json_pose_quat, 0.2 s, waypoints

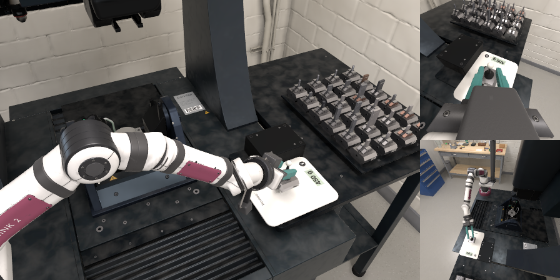R 677 60 114, 76 30 -57, 37 -93 0, 28. Camera 267 -377 749, 31 66 -69, 91 -42 0
{"arm": {"position": [0.677, 0.060, 0.114], "rotation": [0.088, -0.871, -0.165, -0.455], "gripper": 0.028}}

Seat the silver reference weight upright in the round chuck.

{"arm": {"position": [0.686, 0.063, 0.109], "rotation": [0.087, -0.870, -0.165, -0.456]}}
